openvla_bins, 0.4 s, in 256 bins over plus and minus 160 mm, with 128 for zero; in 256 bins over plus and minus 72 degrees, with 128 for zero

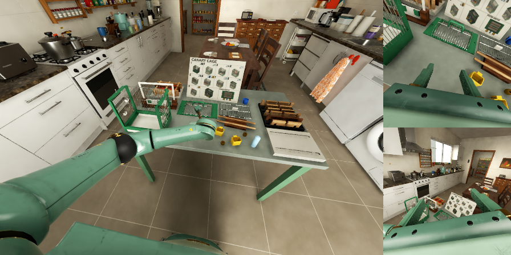R 257 -255 150, -44 -60 67, 84 -54 7, 110. L 44 -16 693, -3 -12 99, 100 -4 3, 63. Base. Head 10 47. Camera 614, 0 -69 -73

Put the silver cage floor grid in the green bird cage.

128 128 128 128 128 128 255 128 128 128 128 128 128 147 133 127 127 128 128
